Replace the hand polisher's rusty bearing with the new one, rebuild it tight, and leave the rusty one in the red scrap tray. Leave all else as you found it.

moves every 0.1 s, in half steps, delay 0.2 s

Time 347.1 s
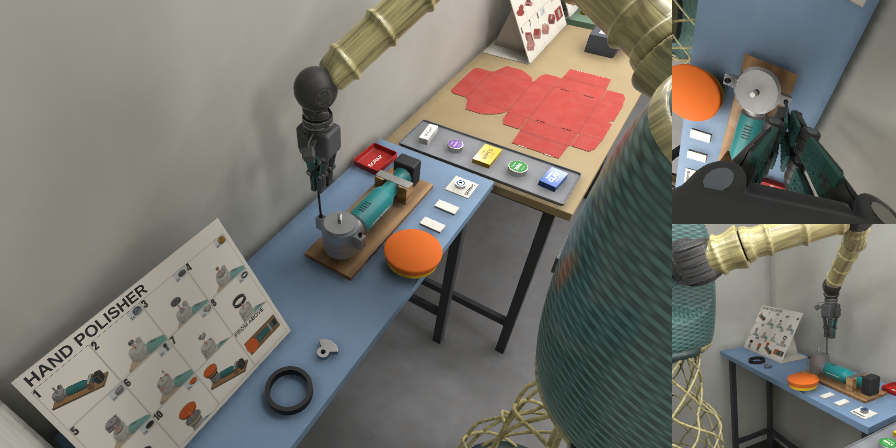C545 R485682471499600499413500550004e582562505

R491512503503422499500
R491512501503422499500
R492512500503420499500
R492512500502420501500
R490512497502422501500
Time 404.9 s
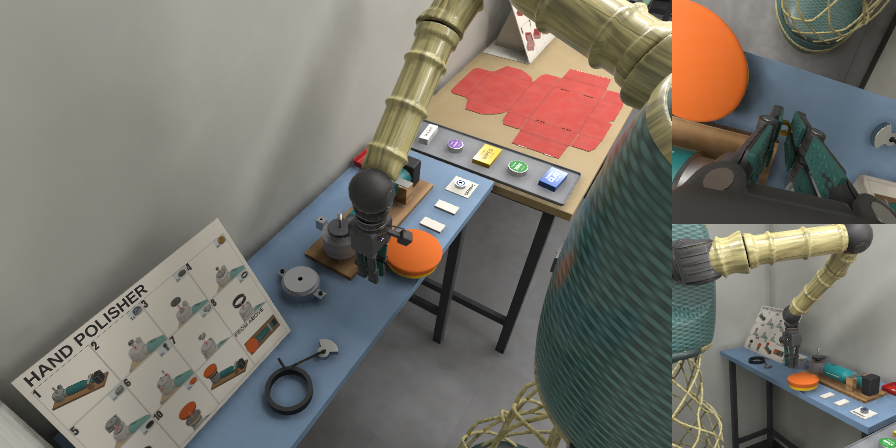C545 R511716430501600500441500420014e568577502

R501530498
R502516501
R502508501
R500506500
hold
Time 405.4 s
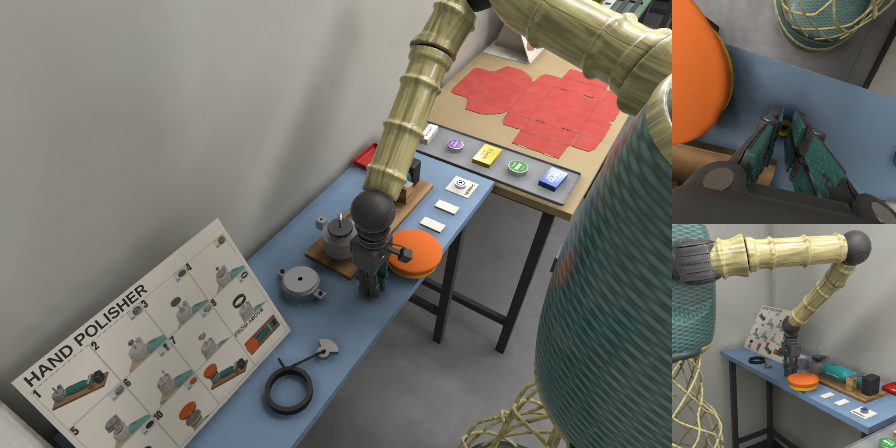C545 R512726430500600500441500420014e564587501

hold
hold
R500500500500500500515
R500498500
hold
hold
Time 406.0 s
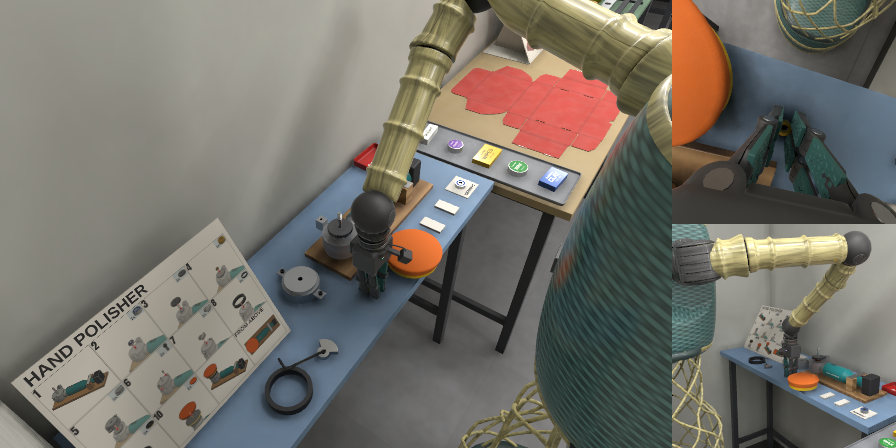C545 R512727430500600500441500420015e564587501

hold
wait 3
R501490498
R499476497500500500504
R498462499
R499450502500500500515e517466505
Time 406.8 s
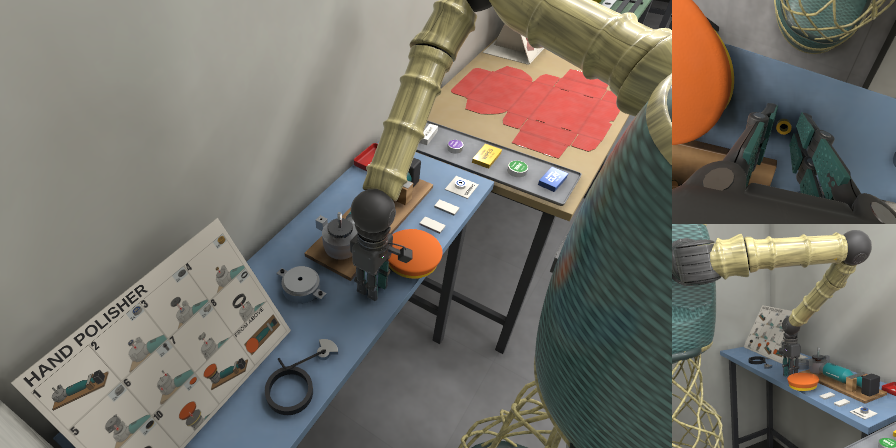C545 R512725430500600500441500420029e564586501

R496430507e527452508
R492416512500500500517e532442506
R488414519e536440505
R485422529501500498511e538446506
R474436549e539458508
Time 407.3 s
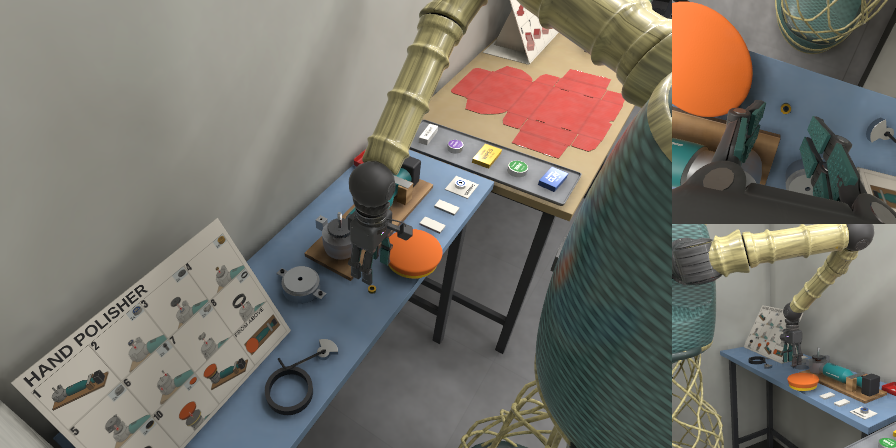C545 R510708432500600500441500419061e569575502

R465452566500500500508
R458460575
R457466570500500500503
R463482560
R470504549
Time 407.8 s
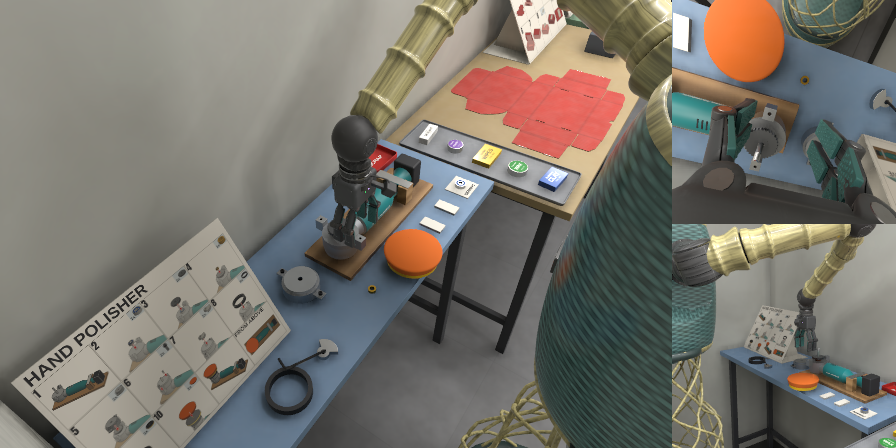C545 R502693447500600499441499419079e580565505

R476524537
R481534528
R486532519
R490522512
R494510505
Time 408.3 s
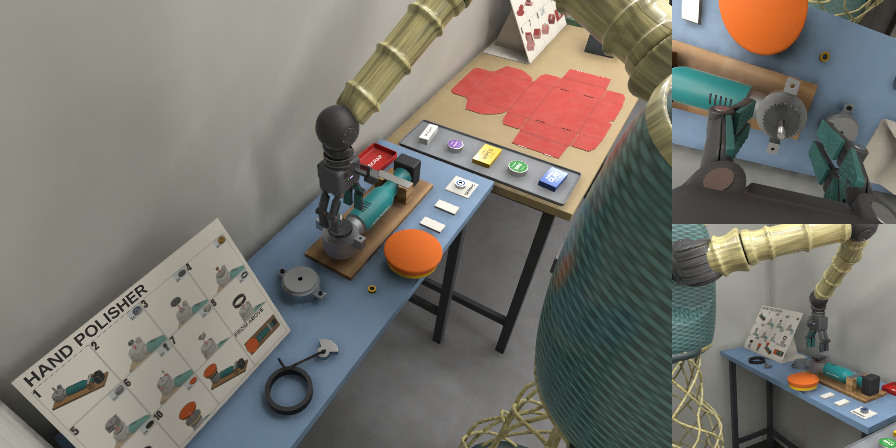C545 R495697458500600499441500420080e580568506

R500504500
hold
hold
hold
R499506497500500500503
R499512497500500500496
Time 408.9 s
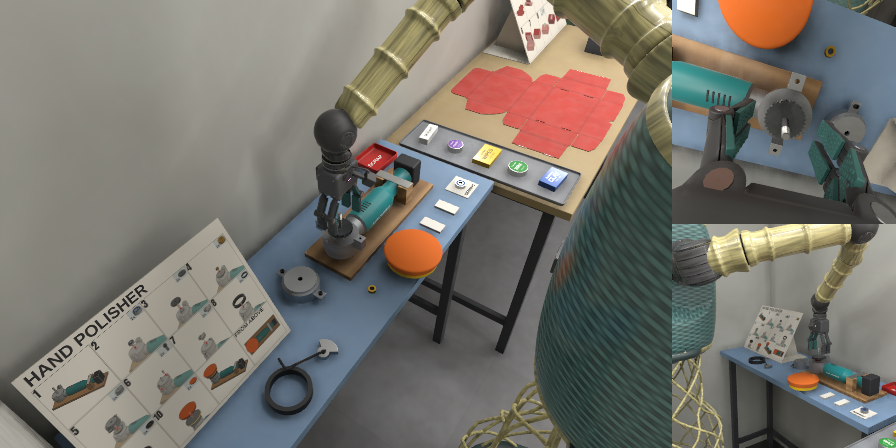C545 R494699460500600500441500420080e579570506

R500520500
R500526500500500500492
R500524500
R500516500
R500508500
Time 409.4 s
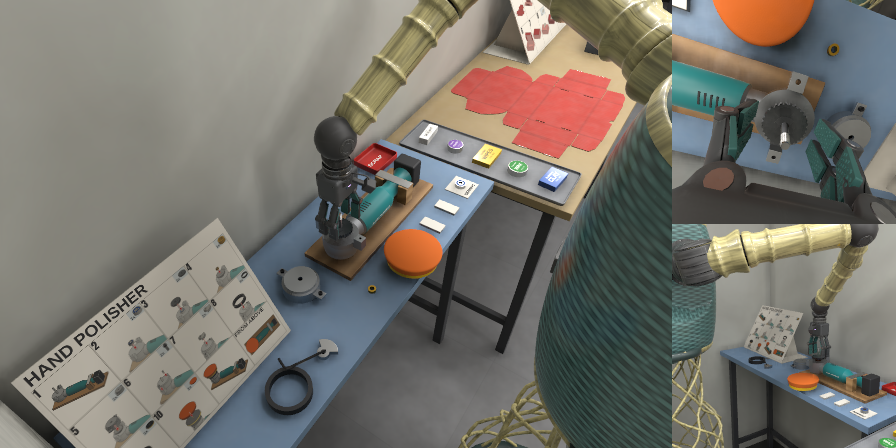C545 R494704459500600500441500419074e578572506

hold
hold
R501498498500500500460
R501500498500500500460
R500500500500500500460
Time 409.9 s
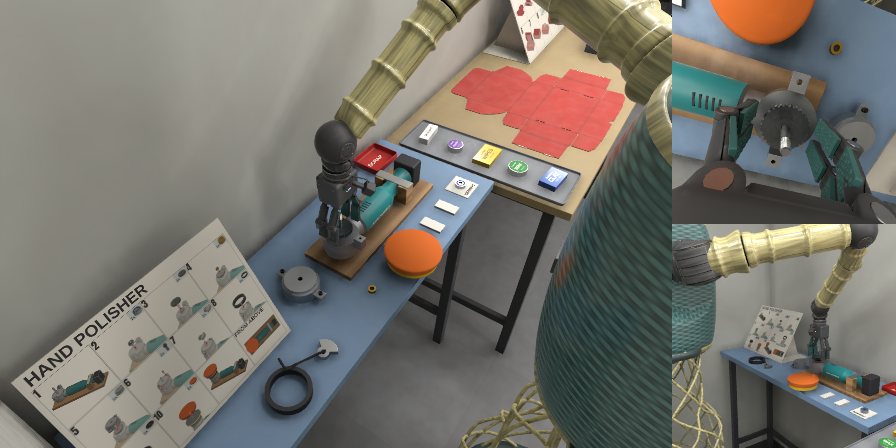C545 R494706459500600500441500420073e577574506

R500500500500500500490
R500500500500500500490
R500500500500500500490
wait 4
R500498500
R500496500
R500492500
R500488500
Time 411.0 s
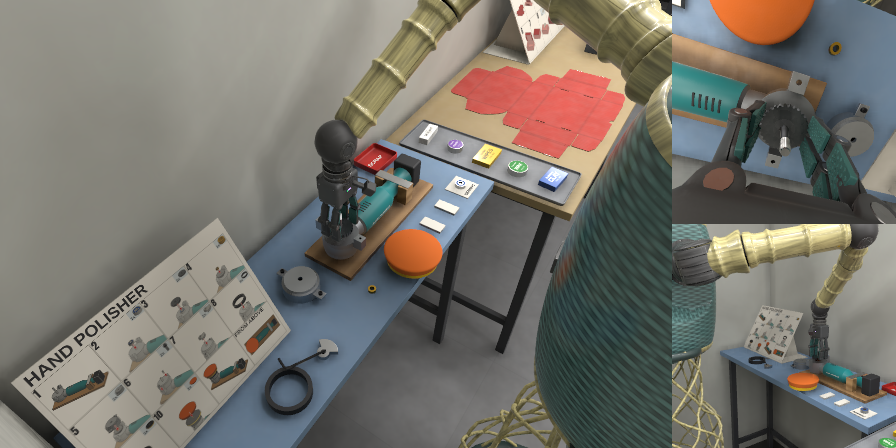C545 R494706459500600499441499420056e577574506

R500486500
R500488500
R501492498
R501494498
hold
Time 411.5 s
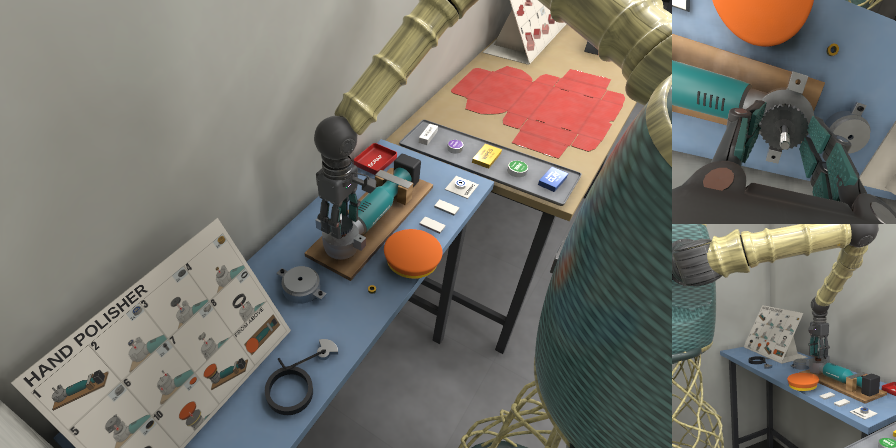C545 R494703459500600499441499420056e578572506

hold
hold
R500490500
R500480500
R501470498
R501462498
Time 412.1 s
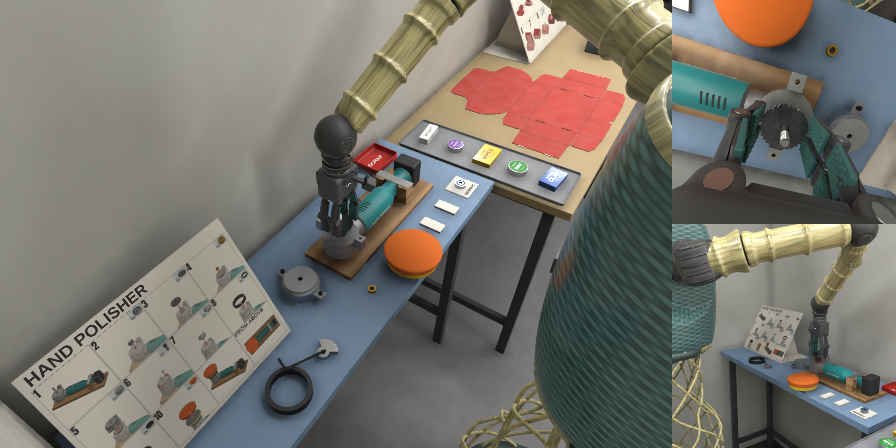C545 R494702459500600499441499420056e578572506

R499458497
R499460497
R499468497
R498476499
hold
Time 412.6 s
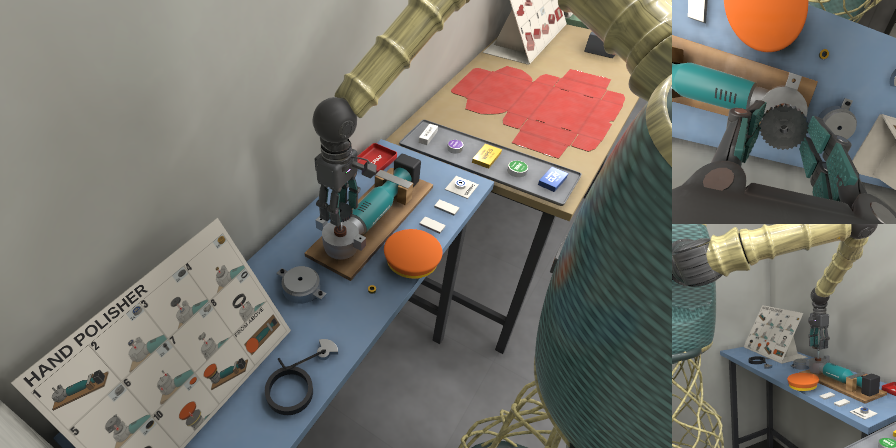C545 R494692459500600499441499420056e581566506

R500494500
hold
hold
R504494480
R509492459
R512498435
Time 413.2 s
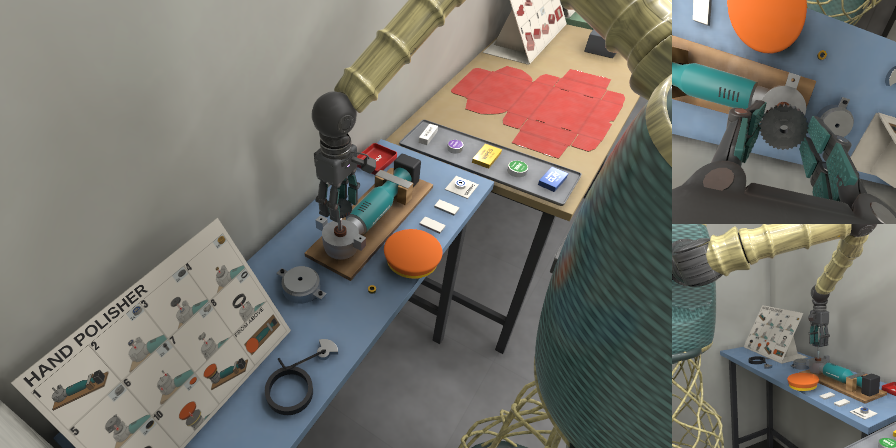C545 R494690459500600499441499420056e582565506

R511508418
R510520409e446508477
R506530408e439514475
R507534412500500500500e436518471
R508534413e438520470
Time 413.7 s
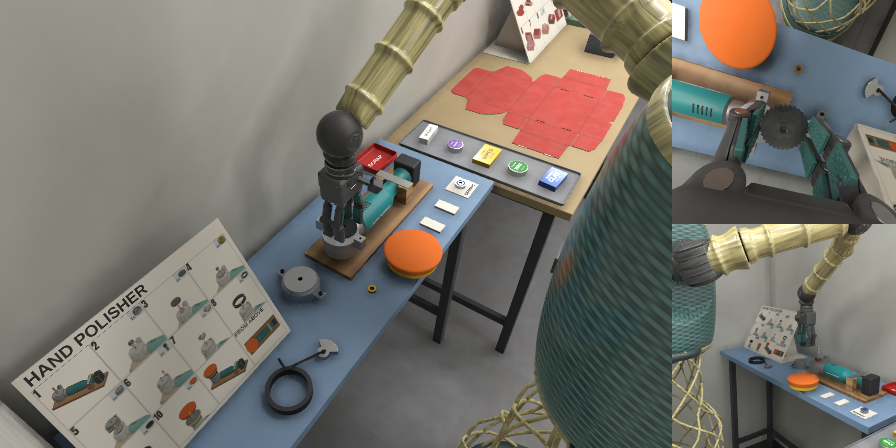C545 R497691441500600500441500420056e574563501

R505534416
R505542424
R503560442
R504578461
R503588478
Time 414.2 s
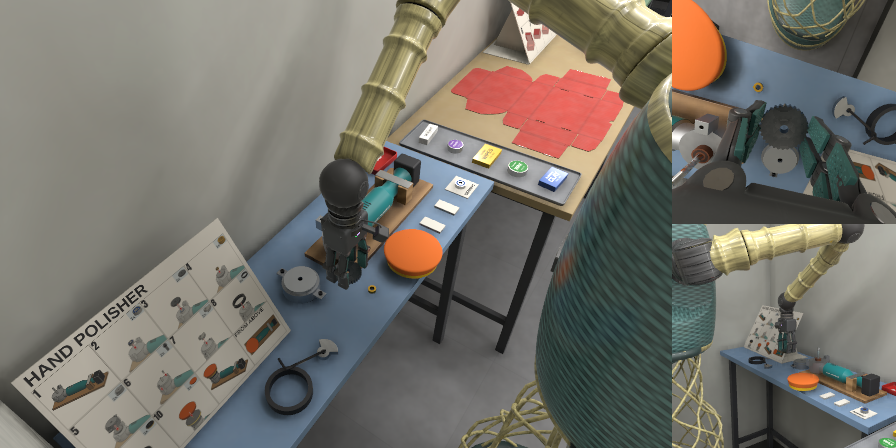C545 R498701419500600500441500420056e556569493

R501586490e473568492
R501564496
R503540499
R503522499
R503514499
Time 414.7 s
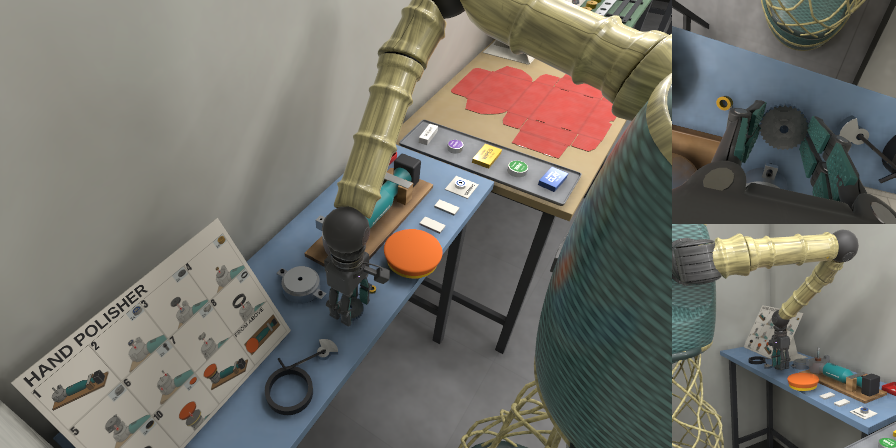C545 R499721413501600500441500420056e547585489

R500506500
R500504500
hold
hold
R500498500
